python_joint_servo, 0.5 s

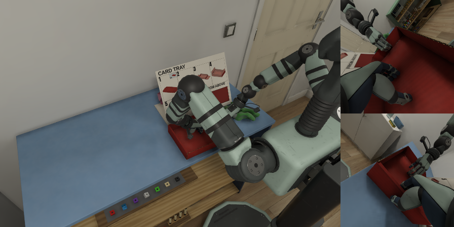R joints 120 27 35 116 6 -12 -91, 406 -51 22, 0 0 -100, 4 100 0, 1, tips 12 34 102, 15 47 103, 4 48 103, -10 49 100. L joints 127 11 -5 110 -37 -17 -85, 433 137 14, 2 -2 -100, -10 100 -2, 54, tips 12 -4 105, 18 -70 106, 3 -72 106, -10 -70 102. Torso joints 740. Base. Camera -156 608 911, 62 -34 -71, -48 -88 0
right.servo_j([2.097, 0.466, 0.618, 2.017, 0.109, -0.211, -1.591])
right.gripper.move(0.001)
right.move_thumb(0.012, 0.034, 0.102)
right.move_index(0.015, 0.047, 0.103)
right.move_middle(0.004, 0.048, 0.103)
right.move_ring(-0.010, 0.049, 0.100)
left.servo_j([2.225, 0.186, -0.090, 1.922, -0.651, -0.288, -1.488])
left.gripper.move(0.054)
left.move_thumb(0.012, -0.004, 0.105)
left.move_index(0.018, -0.070, 0.106)
left.move_middle(0.003, -0.072, 0.106)
left.move_ring(-0.010, -0.070, 0.102)
torso.move(0.740)
base.move(0.000, 0.000, 0.000)

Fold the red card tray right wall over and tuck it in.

right.servo_j([2.095, 0.462, 0.620, 2.010, 0.110, -0.218, -1.586])
right.gripper.move(0.000)
right.move_thumb(0.014, 0.046, 0.097)
right.move_index(0.017, 0.040, 0.101)
right.move_middle(0.004, 0.045, 0.102)
right.move_ring(-0.010, 0.049, 0.101)
left.servo_j([2.195, 0.204, -0.087, 1.913, -0.662, -0.285, -1.500])
left.gripper.move(0.029)
left.move_thumb(0.016, -0.026, 0.103)
left.move_index(0.018, -0.068, 0.105)
left.move_middle(0.003, -0.068, 0.105)
left.move_ring(-0.010, -0.071, 0.102)
torso.move(0.739)
